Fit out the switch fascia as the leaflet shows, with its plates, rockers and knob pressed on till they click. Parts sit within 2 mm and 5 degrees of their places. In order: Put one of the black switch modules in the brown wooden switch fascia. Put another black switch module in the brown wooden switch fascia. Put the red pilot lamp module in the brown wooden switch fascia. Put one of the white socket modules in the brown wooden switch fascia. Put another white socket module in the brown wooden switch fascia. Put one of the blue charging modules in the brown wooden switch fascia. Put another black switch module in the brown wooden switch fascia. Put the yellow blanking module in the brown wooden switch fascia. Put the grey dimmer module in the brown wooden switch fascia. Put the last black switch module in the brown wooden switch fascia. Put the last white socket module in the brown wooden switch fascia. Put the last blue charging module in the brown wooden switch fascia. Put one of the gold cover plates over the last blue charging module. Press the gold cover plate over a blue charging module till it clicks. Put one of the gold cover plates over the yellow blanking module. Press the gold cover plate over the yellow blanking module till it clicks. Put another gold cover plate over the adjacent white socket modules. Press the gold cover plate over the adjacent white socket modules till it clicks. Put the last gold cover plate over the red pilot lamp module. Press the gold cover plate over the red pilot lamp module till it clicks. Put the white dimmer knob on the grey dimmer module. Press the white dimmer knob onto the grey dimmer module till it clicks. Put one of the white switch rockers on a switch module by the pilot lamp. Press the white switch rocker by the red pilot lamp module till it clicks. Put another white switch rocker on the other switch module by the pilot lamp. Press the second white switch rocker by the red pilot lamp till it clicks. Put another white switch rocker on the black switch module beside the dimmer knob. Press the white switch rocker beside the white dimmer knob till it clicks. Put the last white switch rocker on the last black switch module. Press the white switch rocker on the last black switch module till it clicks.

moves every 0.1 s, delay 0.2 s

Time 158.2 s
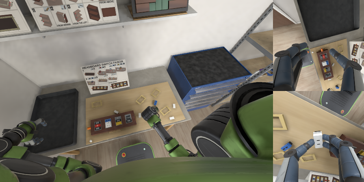C559 R525723324492600505429498430019t500481645i512517647m488517646e563652237 L368657280481597516510486598059t500539645i512462647m488462646e443656232 E486559

R437499506499456496500t500502499
R435500506499457496500i500498499
R435500506499459497500m500498500
R441503506500465498500t500505499i500496499m500497500
R451507504500473498500t500507498i500494498m500495499
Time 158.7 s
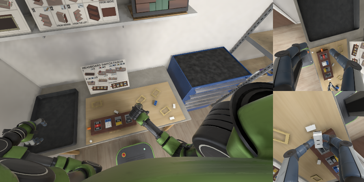C559 R499722326498600498484498401019t500481645i512517647m488517646e558655250 L368657280481597516510486598059t500539645i512462647m488462646e443656232 E486559

R467512502500482499500
R482515501500490500500t500506498
R493511500500495501500t500504499i500496499m500496499
Rm500497499
Rt500503499i500497499
